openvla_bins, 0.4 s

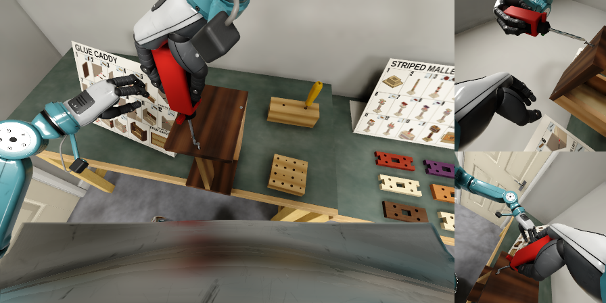R -71 -95 298, 0 47 88, -89 -39 21, 35, tips 14 23 124, 22 72 125, 7 74 125. L -207 -124 466, 42 -25 87, -62 62 48, 21, tips 15 -29 124, 21 -64 126, 4 -65 125. Base. Head 0 62. Camera 1478, 0 -47 -88

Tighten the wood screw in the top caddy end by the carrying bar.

131 127 130 128 128 128 51 129 129 128 128 127 127 128 128 128 128 128 128 128 128 128 56 128 128 128 128 128 128 128 128 128 128 128 128 128 128
